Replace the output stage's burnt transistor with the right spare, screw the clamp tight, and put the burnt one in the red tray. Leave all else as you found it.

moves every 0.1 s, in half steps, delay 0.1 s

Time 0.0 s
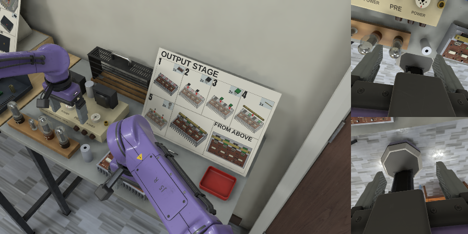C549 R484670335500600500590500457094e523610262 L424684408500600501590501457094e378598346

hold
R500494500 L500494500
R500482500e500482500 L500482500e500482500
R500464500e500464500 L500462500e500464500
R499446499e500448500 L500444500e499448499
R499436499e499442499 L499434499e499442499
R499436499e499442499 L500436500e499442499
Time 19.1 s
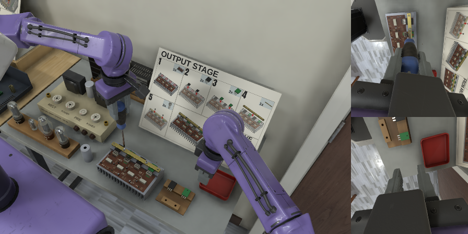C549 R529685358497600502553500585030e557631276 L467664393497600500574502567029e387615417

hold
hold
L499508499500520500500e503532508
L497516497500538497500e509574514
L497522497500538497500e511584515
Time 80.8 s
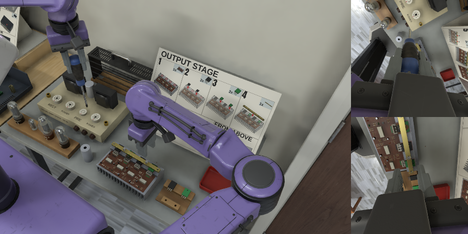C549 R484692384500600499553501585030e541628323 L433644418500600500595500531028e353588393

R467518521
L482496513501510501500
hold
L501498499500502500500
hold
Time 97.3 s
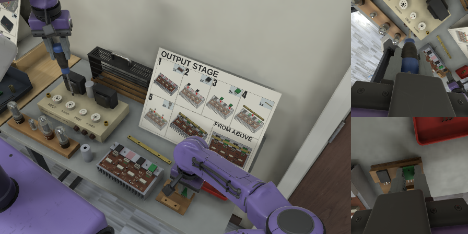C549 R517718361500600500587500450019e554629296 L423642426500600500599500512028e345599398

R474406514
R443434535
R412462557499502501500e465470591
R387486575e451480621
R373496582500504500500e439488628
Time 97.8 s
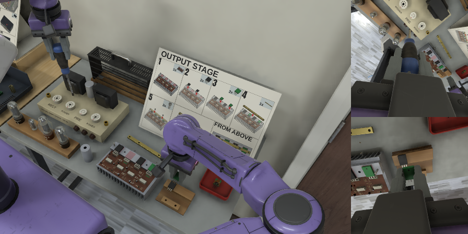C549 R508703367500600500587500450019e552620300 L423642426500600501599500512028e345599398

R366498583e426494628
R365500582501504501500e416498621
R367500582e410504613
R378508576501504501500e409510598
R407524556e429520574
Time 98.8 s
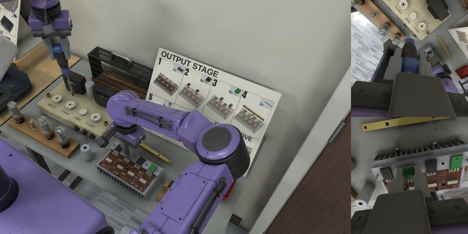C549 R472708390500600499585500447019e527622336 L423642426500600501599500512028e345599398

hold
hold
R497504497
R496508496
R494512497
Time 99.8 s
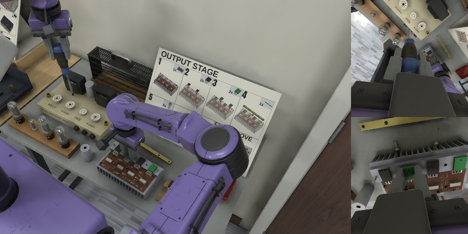C549 R471711389500600500585500447019e526623336 L423642426500600501599500512028e345599398

hold
hold
R499502499500500500514
R499502499500500500513
hold
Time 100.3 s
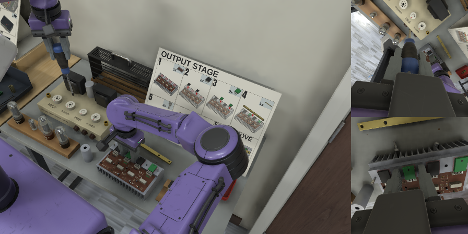C549 R471712389500600500585500447033e526624336 L423642426500600501599500512028e345599398

hold
R500484500500498500500
R500454500500496500500e505480491
R506436505500482500503
R512442514500460500500
R521462522500436500495e512510492
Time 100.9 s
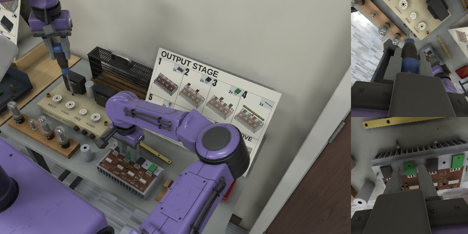C549 R471707389500600500586500449035e527622335 L423642426500600500599500512028e345599398

R527482527500420500500e514528497
R531494531500410500500e513538498
R532498533500406500500e511540500
R532500533500404500500e508542500
R531500531500402500500e506538500
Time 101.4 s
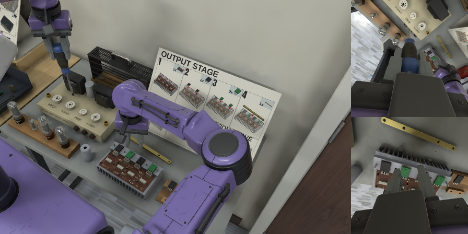C549 R476702395500600500600500499030e529626334 L423642426500600500599500512028e345599398

R532504530500404500500e504540501
R531506531500406500500e501538501
R530512530501410499500e500540503
R528520529501416499500e496542504
R522518523501432499500
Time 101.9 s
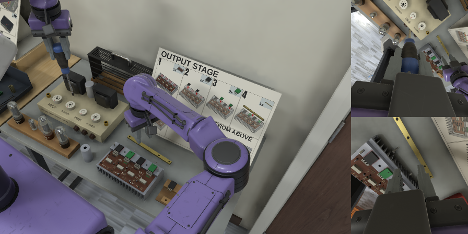C549 R483703403500600499579501561030e530634335 L423642426500600500599500512028e345599398

R515514514500458500500
hold
hold
hold
hold
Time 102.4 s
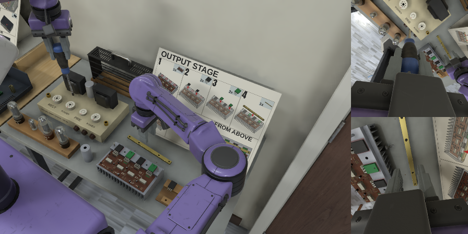C549 R485705406500600499557501582030e530638335 L423642426500600500599500512028e345599398

R501534499500500500496
R503570497e496540499
R503602497e492556500
R503606497e490560499
R501584499
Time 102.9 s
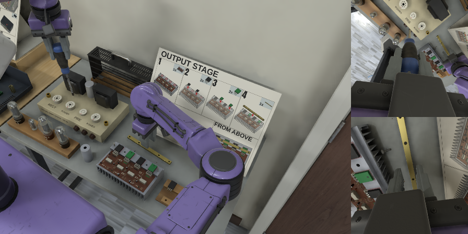C549 R486716406500600499557501582026e529643335 L423642426500600501599500512028e345599398

R501552499
R500524500
R499510499501500499489
hold
R500500500
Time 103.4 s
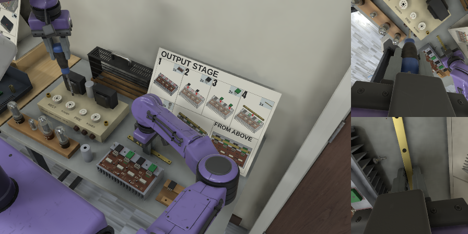C549 R486725405500600499557500582015e528649335 L423642426500600501599500512028e345599398

R500500500
hold
hold
R500500500500500500485
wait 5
R500488500
R500474500
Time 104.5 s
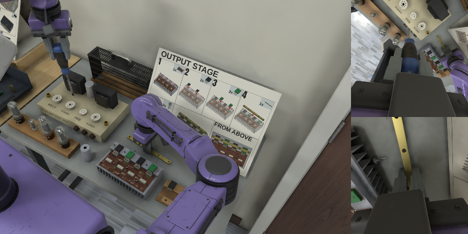C549 R486725405501600499557500582011e528649335 L423642426500600501599500512028e345599398

R500444500
R500420500e513460495
R498404496e515454492
R497404489499498501500
R483424468
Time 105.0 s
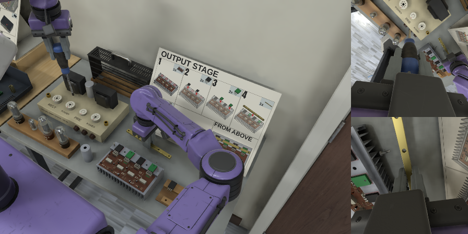C549 R486714406501600500557500582011e529643335 L423642426500600500599500512028e345599398

R471450449500496500500
R457474428500494500500e523478481
R453492418500492500500e522488479
R456508427e516500485
R468518443497494500500e511506491
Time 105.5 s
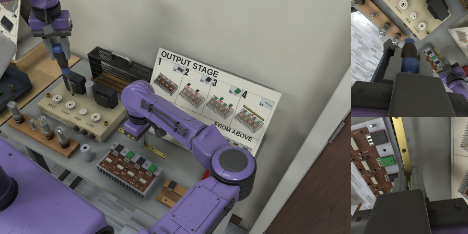C549 R480704396500600501555499584011e534636331 L423642426500600500599500512028e345599398

R480518465
hold
hold
hold
hold
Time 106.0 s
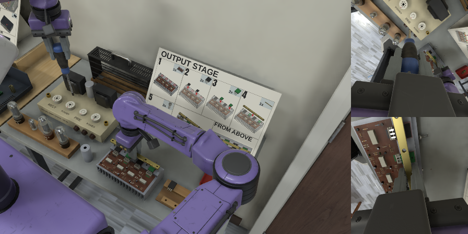C549 R476706388500600499553500585011e535637330 L423642426500600500599500512028e345599398

hold
R501504501
R503508500
R503510500
R503512500
R501512499
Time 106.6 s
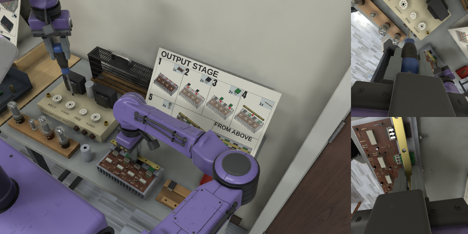C549 R476707388500600499553501585011e535637330 L423642426500600500599500512028e345599398

R500514500
R500510500
hold
hold
hold
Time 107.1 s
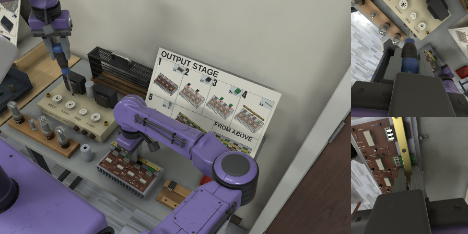C549 R476710389500600499553500585011e535638330 L423642426500600500599500512028e345599398

R500504500
R500506500
R500510500
R500508500
hold
hold
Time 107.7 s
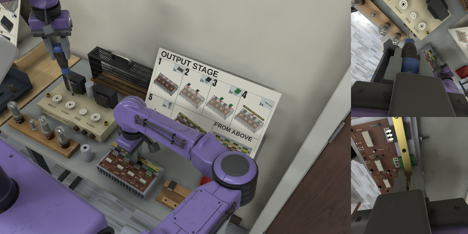C549 R476711389500600499553500585011e535639331 L423642426500600501599500512028e345599398

hold
R500504500500500500515
hold
hold
hold
R500500500500500500496
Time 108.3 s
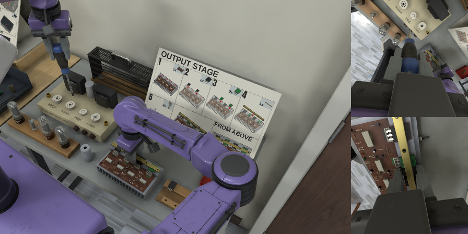C549 R476711389501600500553500585026e535639331 L423642426500600501599500512028e345599398

R500484500
R501468501500494500500e504488496
R512458505500458500500e508498491
R524462509500414500500e514512485
R546480515500380500500e518528481
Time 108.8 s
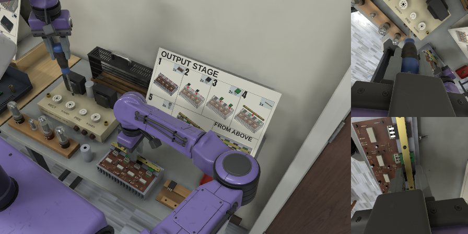C549 R477706389500600500543500590022e535637330 L423642426500600500599500512028e345599398

R559496522500364500500e518540478
R562512522500360500500e515550478
R554524518500360500500e509556478
R543540510500358500500e505560480
R530546503500366500500e501560482
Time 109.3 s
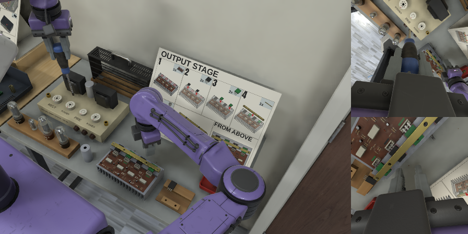C549 R486707393500600500454500589022e538645326 L423642426500600500599500512028e345599398

R520538499500402500500
R510522498501444499500
hold
hold
hold
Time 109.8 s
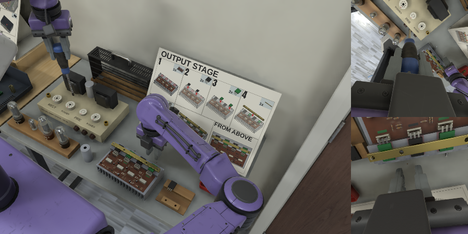C549 R489712393500600500415500553022e538653324 L423642426500600500599500512028e345599398

R500500500
R500512500500500500503
R499530499
R497548497500500500495
R496558496
